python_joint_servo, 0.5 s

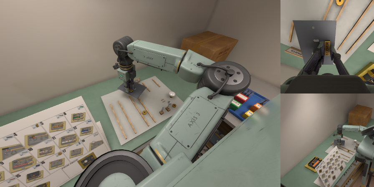R joints 84 109 -83 111 -70 89 0, 629 -194 112, 0 0 -100, -46 89 0, 16. Torso joints 613. Base. Head -30 48. Camera 224 -40 541, 58 -34 -74, -50 -87 0
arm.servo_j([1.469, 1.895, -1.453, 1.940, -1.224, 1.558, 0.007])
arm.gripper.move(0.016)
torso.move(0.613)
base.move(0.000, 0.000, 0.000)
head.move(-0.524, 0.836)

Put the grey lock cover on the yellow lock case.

arm.servo_j([1.353, 1.875, -1.432, 1.932, -1.235, 1.587, -0.239])
arm.gripper.move(0.007)
